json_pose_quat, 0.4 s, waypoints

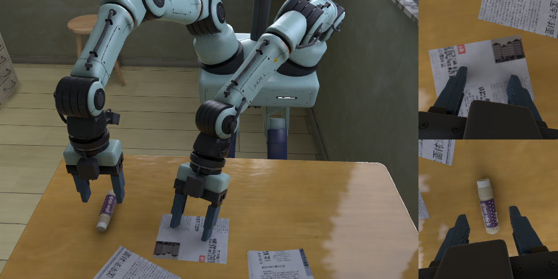R 515 -350 60, 8 0 -100, 0 -100 0, 60. L 556 -167 19, 48 -21 -85, -40 -92 0, 60. Camera 991 -113 609, -77 -3 -64, -4 100 0
{"right": {"position": [0.515, -0.350, 0.060], "rotation": [0.002, -0.999, -0.002, -0.043], "gripper": 0.060}, "left": {"position": [0.556, -0.167, 0.019], "rotation": [0.054, 0.942, -0.195, 0.269], "gripper": 0.060}}

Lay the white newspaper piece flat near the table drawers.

{"left": {"position": [0.558, -0.167, 0.019], "rotation": [0.052, 0.942, -0.195, 0.268]}}
